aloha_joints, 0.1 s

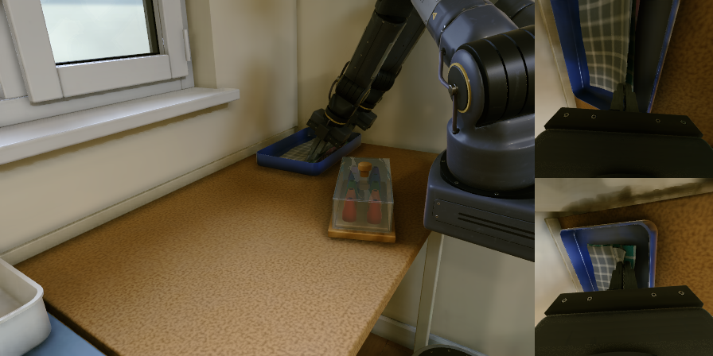R joints 3 52 -12 97 22 -1 47, 592 -248 39, 50 7 -87, -86 -11 -50, 2. L joints -48 74 -26 85 -42 18 -6, 562 -53 40, 50 7 -87, -86 -11 -50, 2. Torso joints 566. Base. Camera -67 803 397, 64 -67 -37, -73 -68 -4
[-0.831, 1.295, -0.454, 1.484, -0.736, 0.313, -0.110, 0.02, 0.055, 0.913, -0.203, 1.694, 0.382, -0.018, 0.828, 0.02, 0.566, 0.000, 0.000, 0.000]

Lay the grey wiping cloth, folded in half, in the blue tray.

[-0.829, 1.293, -0.454, 1.486, -0.737, 0.313, -0.112, 0.16, 0.056, 0.914, -0.203, 1.693, 0.382, -0.016, 0.828, 0.16, 0.566, 0.000, 0.000, 0.000]
